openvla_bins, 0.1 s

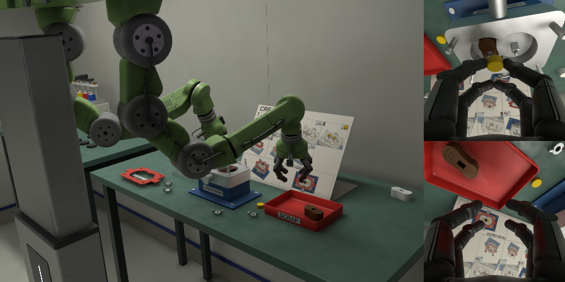R 255 105 1289, 16 76 63, -97 0 24, 33, tips 18 -25 147, 18 25 147, -18 24 146, -18 -25 147. L 46 49 1438, 38 80 46, -54 -21 81, 19, tips 19 18 147, 18 -17 146, -18 -7 143, -18 7 143. Base. Camera 1465, -7 -96 -29

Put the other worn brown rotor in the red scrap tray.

128 128 128 128 128 128 67 128 128 128 128 128 128 128 128 128 128 128 128 123 128 127 129 142 132 8 128 129 128 129 127 128 128 127 128 128 129 128 128 128 128
